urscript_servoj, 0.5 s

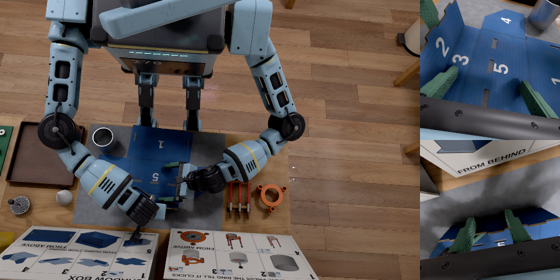R joints 100 6 -97 61 -88 82 -120, 532 -22 42, -16 1 -99, -8 -100 0, 52. L joints 63 35 -66 98 -90 51 -53, 432 18 18, -6 -78 -63, -100 8 0, 109. Torso joints 449. Base. Camera 706 88 1212, -35 7 -94, -3 100 8
servoj([1.7519, 0.1062, -1.6945, 1.0721, -1.5331, 1.4351, -2.1002]) # right
rq_move(134) # right
servoj([1.1073, 0.6053, -1.1562, 1.7088, -1.5671, 0.8949, -0.9336]) # left
rq_move(2) # left
set_torso([0.449])
set_base([0.000, 0.000, 0.0000])

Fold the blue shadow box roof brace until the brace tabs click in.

servoj([1.7866, 0.1829, -1.7316, 1.3027, -1.6482, 1.3568, -1.9248]) # right
servoj([1.1116, 0.5906, -1.1668, 1.6774, -1.5552, 0.9210, -0.9266]) # left
rq_move(0) # left
